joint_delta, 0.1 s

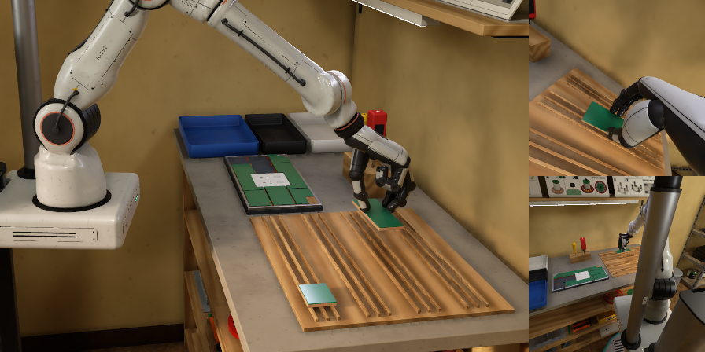R joints 7 27 99 24 23 -48, 738 -24 114, 1 0 -100, 99 17 1, 33, tips 19 40 176, 34 92 178, 10 97 178, -14 58 81, -31 58 73. Torso joints 554. Base. Camera 444 -1566 726, 3 94 -34, 100 -2 3

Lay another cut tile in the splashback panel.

R433464542405472657485t504520494i499491497m499491497r500502499l500501499 B500500500
